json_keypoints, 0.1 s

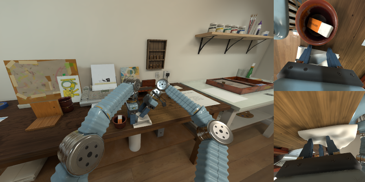R 519 -193 27, 4 61 -79, -100 7 0, 45. L 496 -123 14, 0 3 -100, 100 2 0, 51. Camera 61 -28 390, 88 -26 -40, -29 -96 0
{"right": {"points": [514.5, -266.2, 121.8, 551.7, -195.3, 26.7, 487.2, -191.1, 26.6]}, "left": {"points": [495.7, -126.7, 133.5, 531.3, -122.0, 13.6, 460.4, -123.5, 13.5]}}

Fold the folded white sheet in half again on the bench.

{"right": {"points": [514.9, -265.9, 114.9, 552.3, -195.5, 19.5, 487.2, -191.1, 19.5]}, "left": {"points": [496.7, -127.9, 130.0, 531.7, -122.9, 10.0, 460.7, -124.3, 10.2]}}
